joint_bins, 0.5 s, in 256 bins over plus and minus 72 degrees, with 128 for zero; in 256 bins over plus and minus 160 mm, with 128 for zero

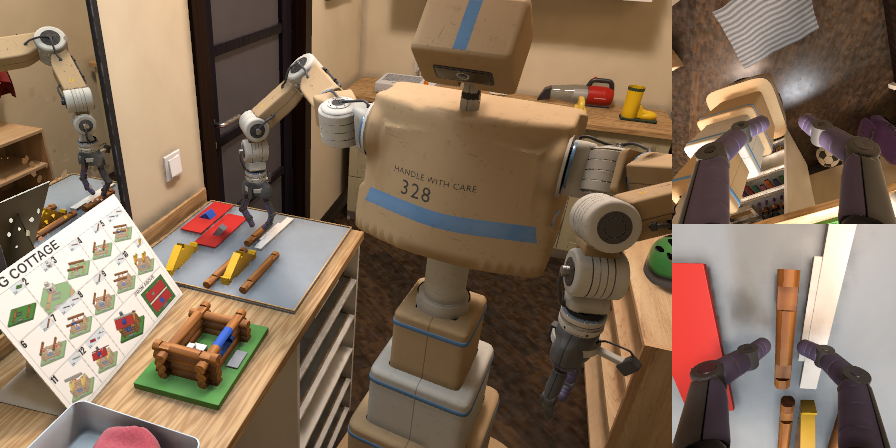R joints 78 140 -123 102 -48 2 -48, -95 -608 48, 0 0 -100, -13 99 0, 25, tips 0 -21 146, 0 21 146. L joints 120 39 -119 111 -73 17 -35, 372 288 208, 0 0 -100, 97 -25 0, 29, tips 0 23 146, 0 -22 147. Torso joints 522. Base. Camera 1085 265 841, -78 -40 -48, -47 88 3

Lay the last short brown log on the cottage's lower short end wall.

132 126 123 124 130 127 127 50 128 128 128 128 128 128 128 128 128 128 128 128 128 58 128 128 128 128 128 128 128 128 128 128
